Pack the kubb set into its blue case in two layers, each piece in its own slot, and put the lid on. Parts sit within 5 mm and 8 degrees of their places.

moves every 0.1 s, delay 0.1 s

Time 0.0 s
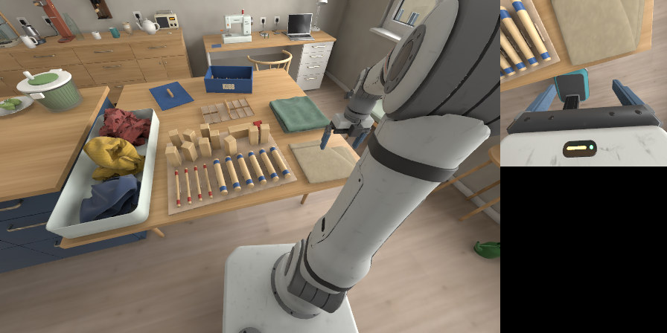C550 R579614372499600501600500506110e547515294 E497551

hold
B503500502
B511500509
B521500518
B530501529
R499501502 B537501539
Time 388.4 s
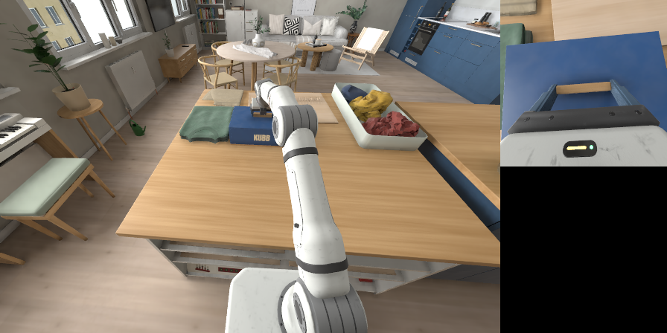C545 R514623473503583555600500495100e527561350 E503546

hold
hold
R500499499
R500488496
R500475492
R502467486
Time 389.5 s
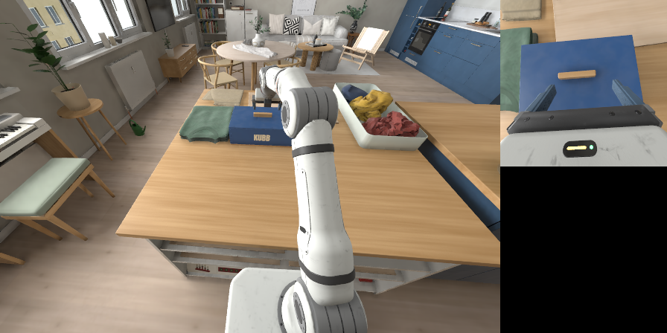C545 R519606459502583556600500495110e531543336 E503546

R527480450
R527479450
R526479451
R524481454
R519486464
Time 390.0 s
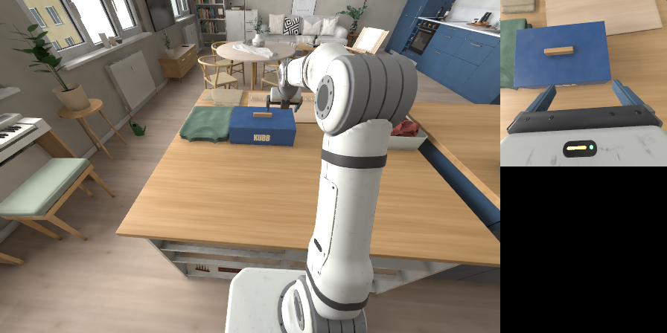C545 R533594433502583556600501495110e538524310 E503546

R513490476
R506496489
R502499497
hold
hold
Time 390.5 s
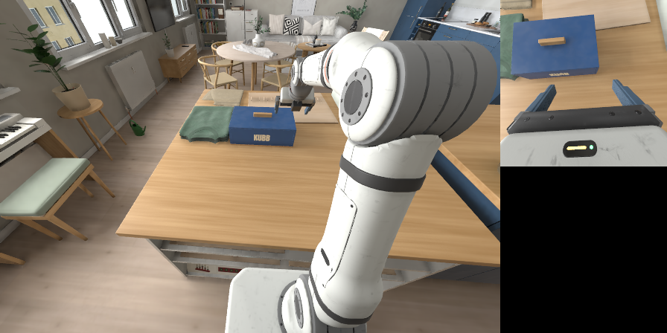C545 R540590422502583556600500495110e540519299 E503546

hold
hold
hold
hold
hold
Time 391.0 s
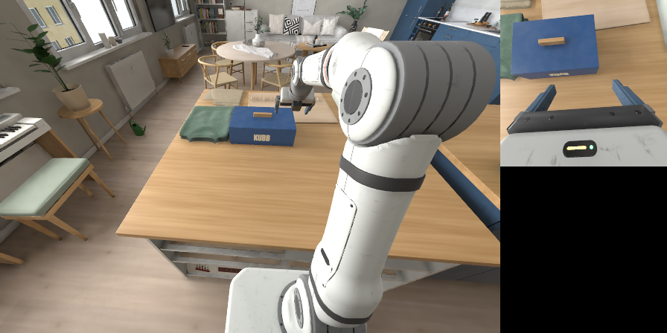C545 R540590422503583555600500495110e540519299 E503546

hold
hold
hold
hold
hold
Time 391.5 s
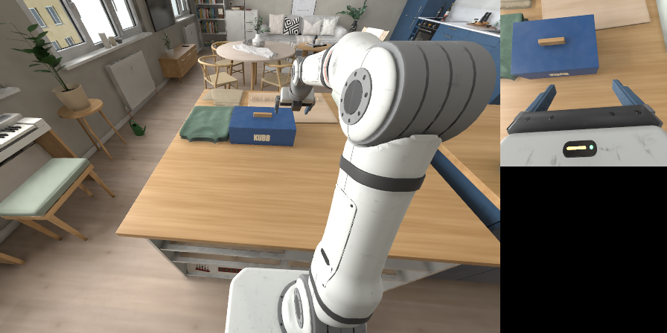C545 R540590422503583555600500495110e540519299 E503546

done
